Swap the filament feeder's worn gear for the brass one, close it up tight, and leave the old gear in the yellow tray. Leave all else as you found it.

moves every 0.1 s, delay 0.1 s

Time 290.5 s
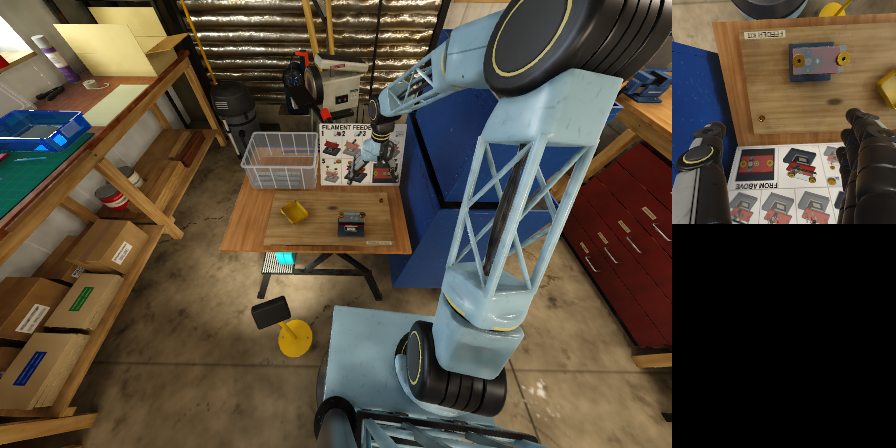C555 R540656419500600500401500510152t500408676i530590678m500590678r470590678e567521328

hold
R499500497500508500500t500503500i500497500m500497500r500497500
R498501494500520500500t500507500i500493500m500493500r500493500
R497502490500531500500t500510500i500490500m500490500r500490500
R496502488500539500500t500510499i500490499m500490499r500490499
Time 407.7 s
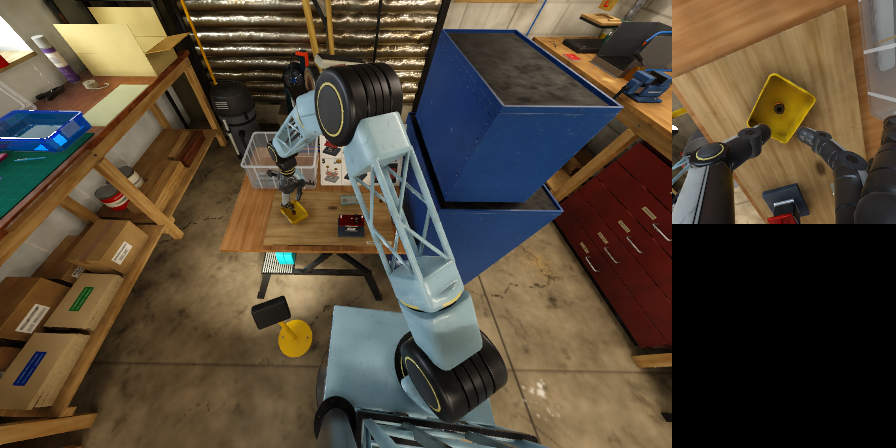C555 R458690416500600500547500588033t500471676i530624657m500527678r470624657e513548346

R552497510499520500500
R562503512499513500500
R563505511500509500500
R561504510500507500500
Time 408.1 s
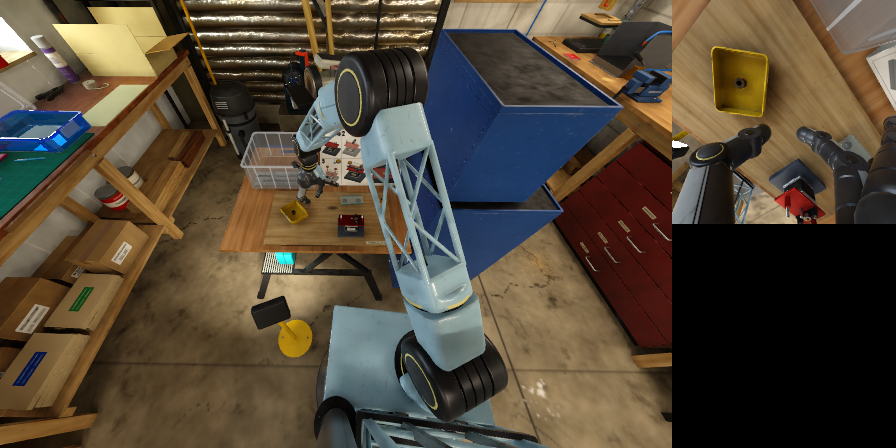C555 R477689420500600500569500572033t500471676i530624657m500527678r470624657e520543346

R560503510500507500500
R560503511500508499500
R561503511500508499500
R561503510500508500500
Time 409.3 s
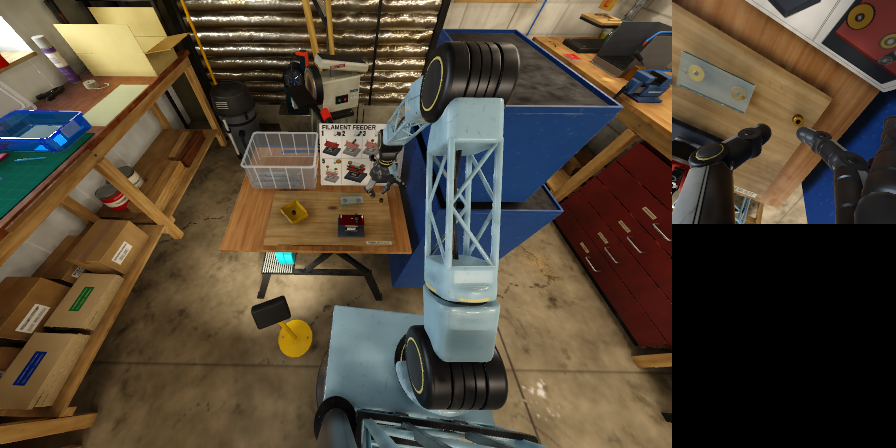C555 R555695434499600500590501543033t500471676i530624657m500527678r470624657e557543353

R508510500
R502506500
hold
R500500500
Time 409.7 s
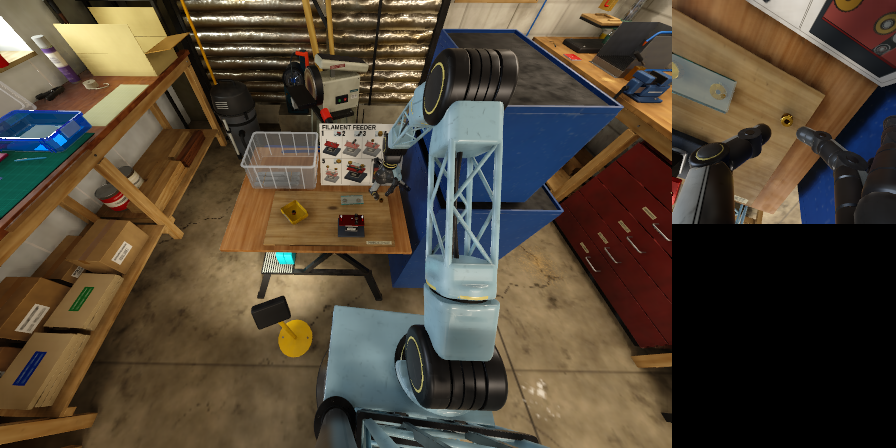C555 R559699435500600500591500542033t500471676i530624657m500527678r470624657e560546356

hold
hold
R501503501
R501507502
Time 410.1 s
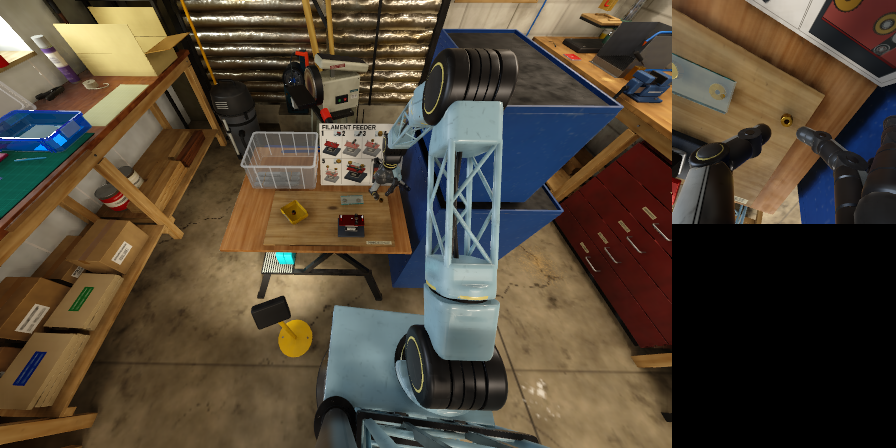C555 R559699435500600500591500542033t500471676i530624657m500527678r470624657e559546356

R502511502500501500500
R502511502
R501510501
R501509501
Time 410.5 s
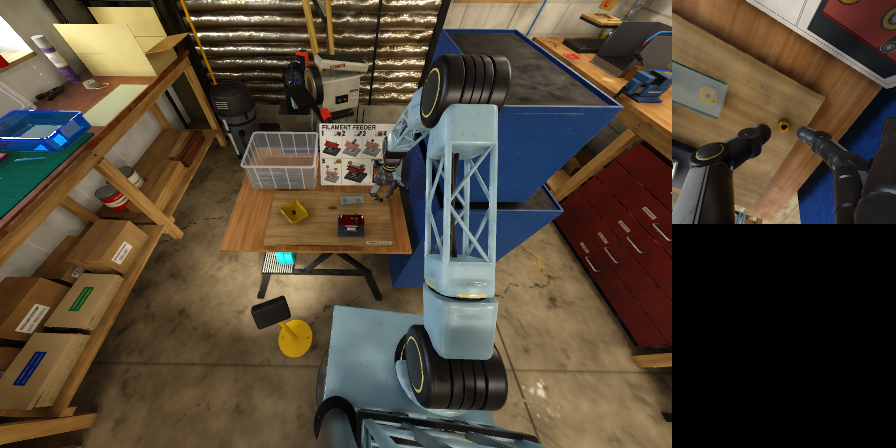C555 R559703436500600500591500541033t500471676i530624657m500527678r470624657e560548358

R501507501
R500505501
R500504500
Rt500501500m500499500
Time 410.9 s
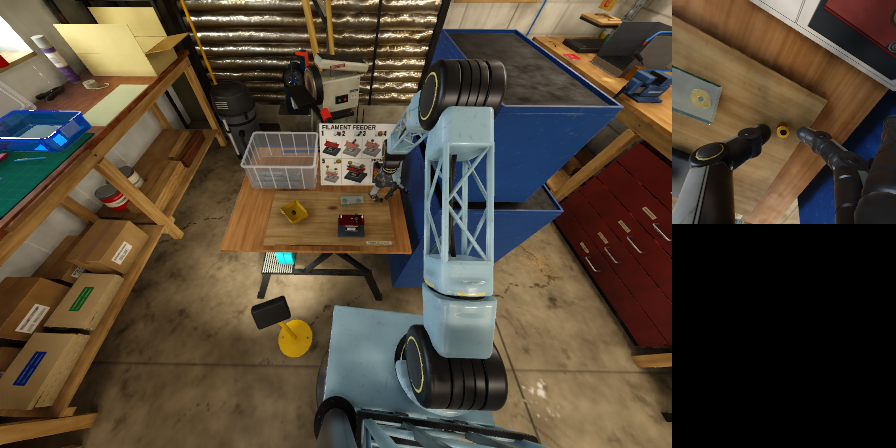C555 R559707436500600500591500541033t500471676i530624657m500527678r470624657e560551359

R500501499t500505500m500495500
Rt500508500m500492500
R500500500t500511500m500490500
Rt500503499m500496499
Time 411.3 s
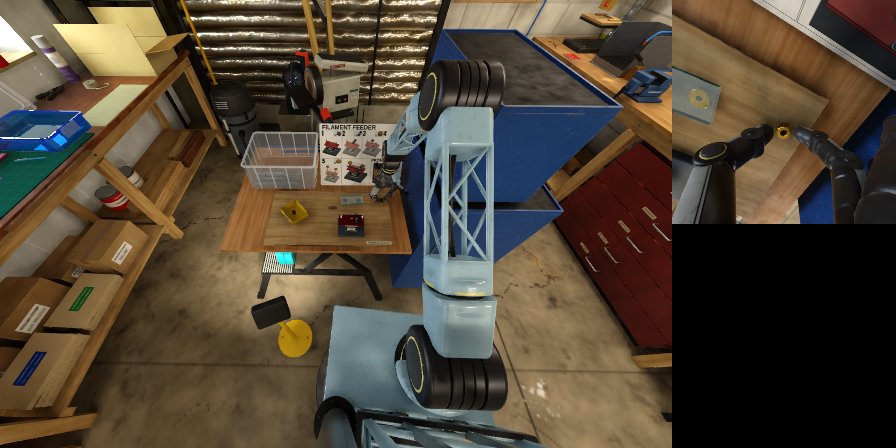C555 R560707436500600500591500541023t500476676i530624657m500522678r470624657e560551360

Rt500508497i500495504m500487495r500496504
Rt500502499i500499500m500496499r500499500
Rt500509497i500496503m500487496r500497503
Rt500516494i500494505m500478490r500493505
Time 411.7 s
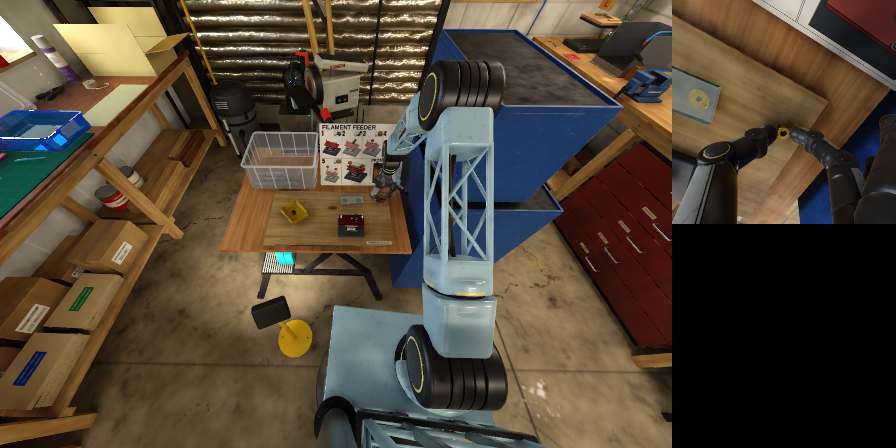C555 R560707436500600500591500541014t500480675i530622659m500517677r470622659e560551360

Rt500518493i500493505m500474488
Ri500492506r500490508
Ri500492505r500496503
Ri500492505r500498501
